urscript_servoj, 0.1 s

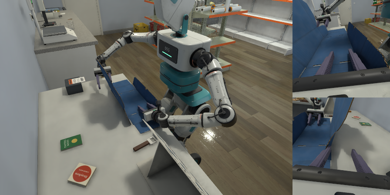R joints 74 68 -102 75 -14 62 -107, 494 -274 827, 19 89 -42, 97 -22 -3, 75. L joints 37 60 -74 109 144 -37 78, 340 46 797, -1 -96 -28, -100 1 0, 54. Torso joints 292. Base. Camera 748 871 1522, -38 -72 -58, -88 47 -1
servoj([1.2863, 1.1791, -1.7764, 1.3118, -0.2478, 1.0812, -1.8713]) # right
rq_move(105) # right
servoj([0.6474, 1.0511, -1.2907, 1.9035, 2.5170, -0.6517, 1.3653]) # left
rq_move(147) # left
set_torso([0.292])
set_base([0.000, 0.000, 0.0000])

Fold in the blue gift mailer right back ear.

servoj([1.2936, 1.1651, -1.7810, 1.2991, -0.2628, 1.1338, -1.8448]) # right
rq_move(104) # right
servoj([0.6621, 1.0510, -1.3219, 1.8966, 2.4710, -0.6303, 1.3951]) # left
set_torso([0.290])
set_base([0.000, 0.000, -0.0001])
